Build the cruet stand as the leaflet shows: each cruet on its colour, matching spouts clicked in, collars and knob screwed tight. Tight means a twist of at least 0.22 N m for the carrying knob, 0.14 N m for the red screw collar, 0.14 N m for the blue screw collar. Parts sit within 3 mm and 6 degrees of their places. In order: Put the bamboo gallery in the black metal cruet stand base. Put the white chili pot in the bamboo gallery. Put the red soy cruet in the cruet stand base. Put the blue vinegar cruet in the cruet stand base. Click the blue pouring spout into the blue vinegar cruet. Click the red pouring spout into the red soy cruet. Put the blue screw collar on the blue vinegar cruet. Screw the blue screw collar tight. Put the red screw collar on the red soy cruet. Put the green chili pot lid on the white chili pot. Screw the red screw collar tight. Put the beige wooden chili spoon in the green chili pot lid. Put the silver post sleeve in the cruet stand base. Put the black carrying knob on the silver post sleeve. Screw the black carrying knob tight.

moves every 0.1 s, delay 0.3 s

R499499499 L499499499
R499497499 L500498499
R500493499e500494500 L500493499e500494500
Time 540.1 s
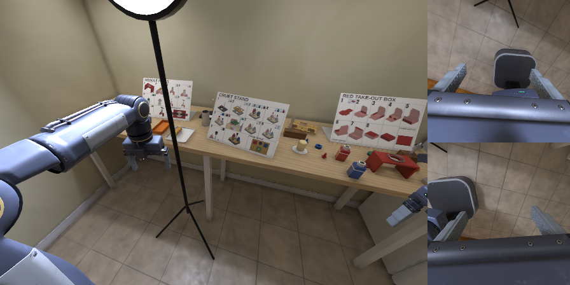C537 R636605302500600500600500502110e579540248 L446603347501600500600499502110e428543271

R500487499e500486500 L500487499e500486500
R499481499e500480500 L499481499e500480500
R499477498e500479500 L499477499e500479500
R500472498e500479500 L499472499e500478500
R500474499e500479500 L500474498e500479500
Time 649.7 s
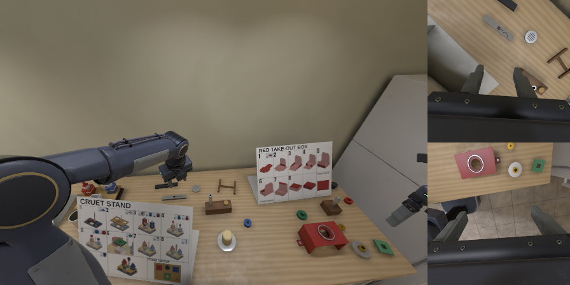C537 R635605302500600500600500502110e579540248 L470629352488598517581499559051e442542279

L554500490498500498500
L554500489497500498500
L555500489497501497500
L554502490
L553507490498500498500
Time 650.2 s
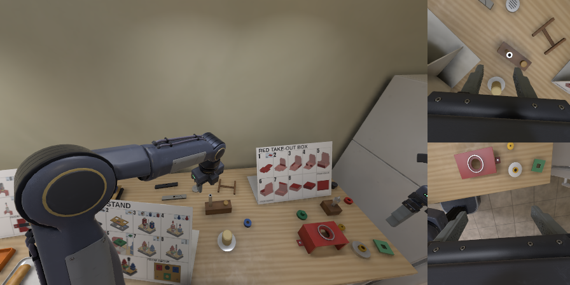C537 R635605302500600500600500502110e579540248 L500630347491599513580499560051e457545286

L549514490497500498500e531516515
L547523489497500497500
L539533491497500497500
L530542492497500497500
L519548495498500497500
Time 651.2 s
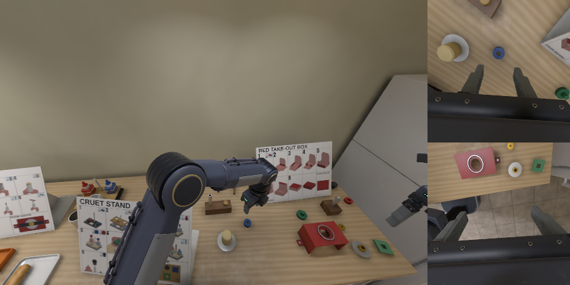C537 R635605302500600500600500502110e578540248 L542659339499600503580499559051e486564301

L499523500
L499510499
hold
hold
hold
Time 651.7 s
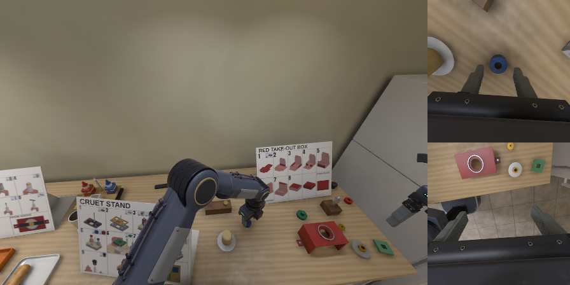C537 R635605302500600500600500502110e578540247 L542679339500600501580499560051e490571306

hold
hold
L498499499
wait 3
L499507499
L498514500
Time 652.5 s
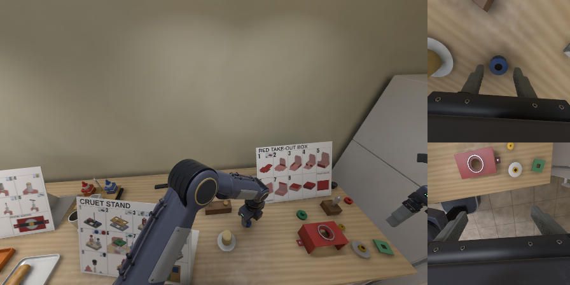C537 R635605302500600500600500502110e578540247 L542680339500600501580499559051e490571306

L497515500500499500500
L498512500
L499507499
hold
hold
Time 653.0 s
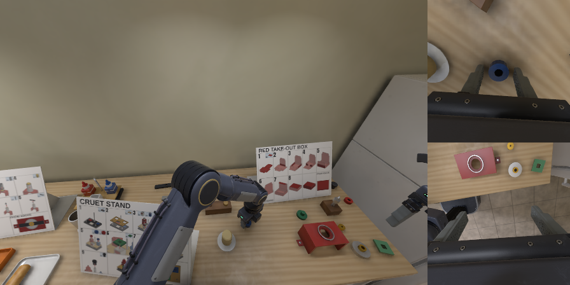C537 R635605302500600500600500502110e578540247 L541685339500600501580499560051e492574307

L499499499500500500460
L499499499500500500460
L499499499500500500460
hold
L499499499500500500460
L499499499500500500467
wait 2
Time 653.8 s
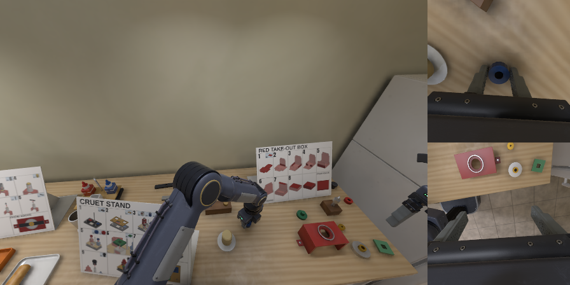C537 R635605302500600500600500502110e578540247 L541686339500600501580500560033e492575308

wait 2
L499489500
L499477500e491490498
L500464499
L499457499
L499462498
L499473498
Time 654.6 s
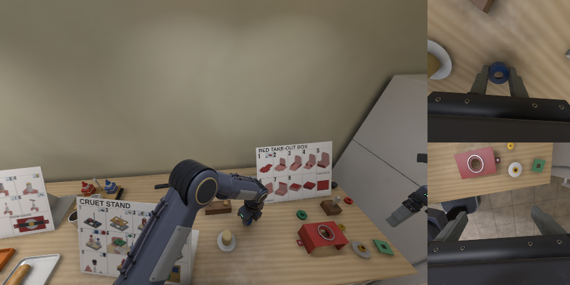C537 R635605302500600500600500502110e578540247 L541680339500600501580500560033e490573307

L499485499
L499494499
hold
hold
L499488500
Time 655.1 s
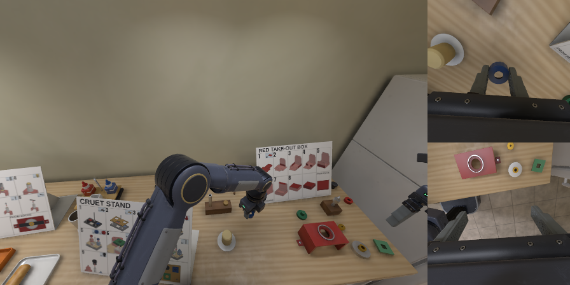C537 R635605302500600500600500502110e578540248 L541665339500600500580500560033e486565303

L497475500
L488463501
L477458503
L464466506
L453478509
L446489511
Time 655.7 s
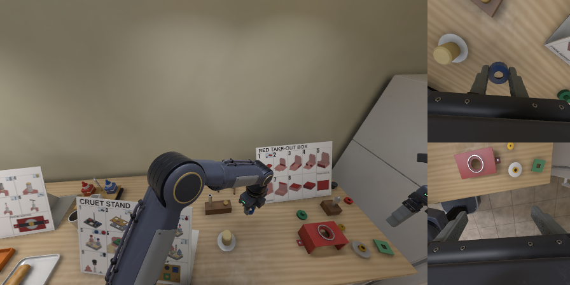C537 R635605302500600500600500502110e578540247 L538653340500600501580499560033e478558299

L446496511
L446500511500501500500
L447501511e466495499
L445500512
L445499512
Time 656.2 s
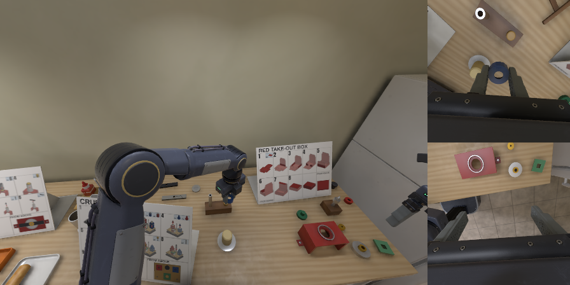C537 R635605302500600500600500502110e578540248 L515645344500600501580499560033e464552296

L445499511
L445499511
L446499510
L445500511
L446500511
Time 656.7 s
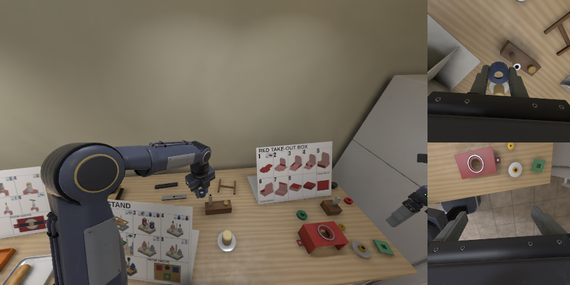C537 R635606302500600500600500502110e579540248 L486645351501600501581499559033e446549294

L446500511
L447500510
L446499510
L446499511
L447499511
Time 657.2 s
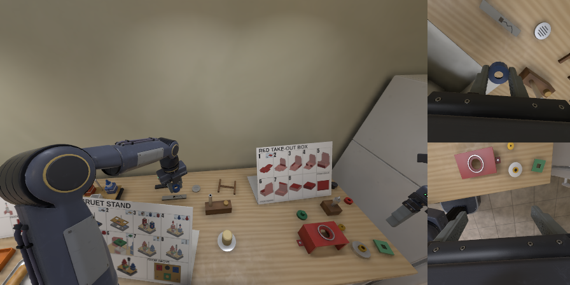C537 R635605302500600500600500502110e579540248 L457646357501600500581499559033e435550292

L446499511
L446499511
L445500511
L445500511
L446500511
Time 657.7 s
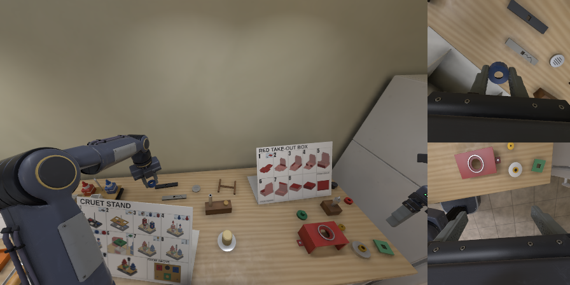C537 R635605302500600500600500502110e579540248 L427645363501600500580499559033e426553292

L446500511500501500500
L447500511
L446500511
L446500510
L448500510
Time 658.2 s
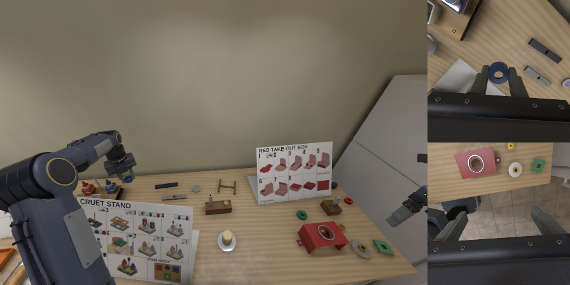C537 R635605302500600500600500502110e579540248 L395645370501600500581499559033e415564299

L455505509
L464510507
L480513504
L494514501
L501508499
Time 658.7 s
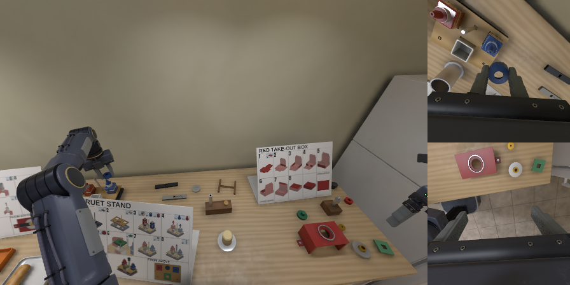C537 R636605301500600500600500502110e579540247 L368647375502600500581499559033e406583308

hold
hold
hold
hold
L501499499
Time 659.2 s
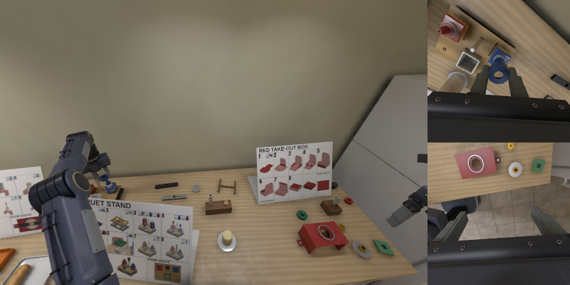C537 R635605301500600500600500502110e579540247 L365652376501600500581499559033e405585309

L502500499
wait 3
L500506499500499501500
L500514499
L500518499501499501500
L499519499
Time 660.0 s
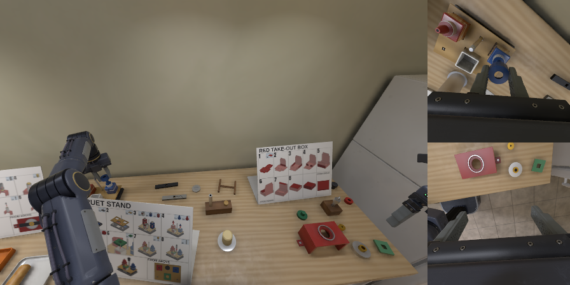C537 R635605301500600500600500502110e579540247 L365652376501600500581499559033e405585309

L500515499
L501511499
L500505499
hold
hold
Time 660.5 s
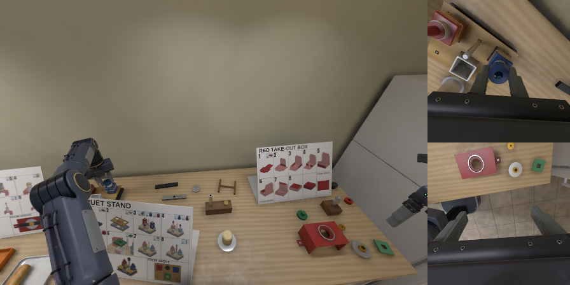C537 R636605301500600500600500502110e579540247 L365661376500600501580500560033e405587310

L500502499499522500500
L500502499499544501500
L500502498499551501500
L500502498499552500500
L500502498499554500500
